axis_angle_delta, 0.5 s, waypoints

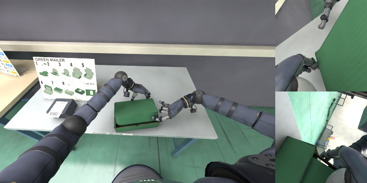R 421 -182 115, 54 75 -38, -82 57 -4, 96, tips 15 -12 123, 24 105 124, 7 106 125, -10 40 66, -22 39 59. L 550 -104 64, 0 0 -100, 1 100 0, 96, tips 15 12 123, 21 -98 126, 4 -106 125, -12 -107 122, -28 -104 102. Base. Head -10 48. Camera 127 -14 625, 66 -12 -74, -17 -98 0

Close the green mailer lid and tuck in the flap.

right position: 0.0 0.0 -1.3; rotation: -0.04 -0.99 -0.10 3.8; thumb: 0.0 0.0 0.0; index: 0.1 -0.4 0.2; middle: 0.0 -0.2 0.1; ring: 0.0 0.0 0.0; little: 0.0 0.0 0.0
left position: -0.1 0.0 0.0; rotation: -0.05 -0.12 -0.99 0.3; thumb: 0.0 -0.1 0.0; index: 0.1 0.0 0.0; middle: 0.0 0.0 0.0; little: 0.0 0.0 0.1
base: 0.0 0.0 0.0
head: 0.1 0.0
